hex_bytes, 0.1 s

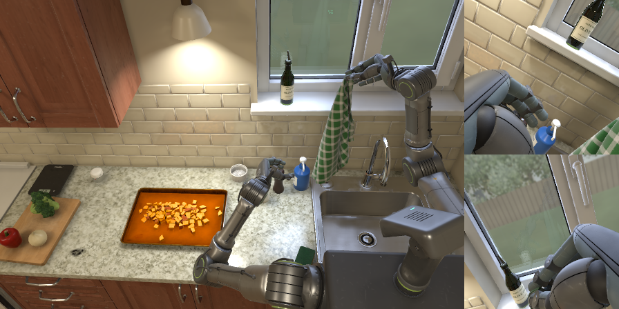R 350 668 1080, -73 54 43, 41 -17 90, 0, tips 17 45 149, 26 61 150, 4 58 150, -15 58 144, -33 60 130. L 142 1034 1011, 78 49 38, 44 0 -90, 50, tips 18 -22 148, 25 -90 149, 5 -90 149, -15 -90 145, -33 -93 130. Camera 2292, -4 68 73, 100 7 0

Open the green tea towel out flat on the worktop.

83881B7FD79B85E889FFF80080080080080080080080080080080080080080080083A81283082B7FB7EB8F5800800800800800800800800800800800800800800800
